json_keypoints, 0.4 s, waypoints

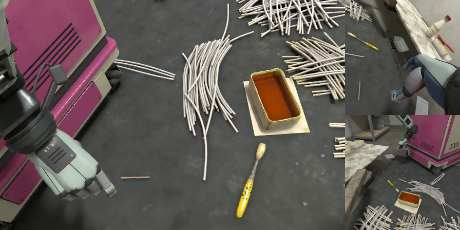R 564 -39 221, 0 0 -100, 97 -24 0, 42, tips 13 1 102, 13 75 102, 5 37 63, -8 34 55, -18 32 50. Camera 772 -73 638, -31 39 -87, 87 48 -10
{"arm": {"points": [564.4, -39.2, 341.0, 533.8, -31.6, 221.2, 594.1, -46.3, 220.9], "thumb": [13.0, 1.3, 102.0], "index": [12.7, 75.1, 101.9], "middle": [5.0, 36.9, 62.5], "ring": [-8.5, 33.8, 55.2], "little": [-17.6, 32.4, 49.8]}}

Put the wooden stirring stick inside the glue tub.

{"arm": {"points": [564.9, -19.8, 288.3, 548.8, -9.4, 168.3, 581.1, -29.1, 168.2], "thumb": [13.3, 18.7, 90.3], "index": [13.9, 58.4, 91.2], "middle": [4.8, 36.9, 62.8], "ring": [-8.5, 34.2, 55.5], "little": [-17.1, 32.2, 49.8]}}
